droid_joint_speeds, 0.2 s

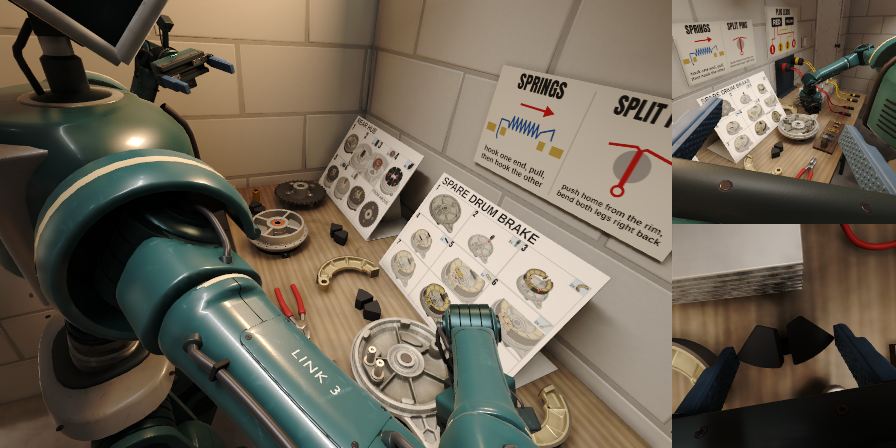R joints 57 82 -81 111 -122 88 133, 343 -493 924, -7 -43 -90, -99 15 0, 90. L joints 8 48 46 127 -44 83 -38, 285 268 1310, 27 -96 -7, -93 -25 -25, 110. Torso joints 473. Base. Camera 11 -512 1454, 55 64 -54, 78 -62 7

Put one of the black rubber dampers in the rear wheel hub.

[0.27, 0.25, 0.30, 0.50, 0.16, 0.36, -0.54, 0.29, 0.00, 0.00, -0.01, 0.00, 0.00, 0.00, 0.00, 0.00, 0.000, 0.000, 0.000, 0.00]
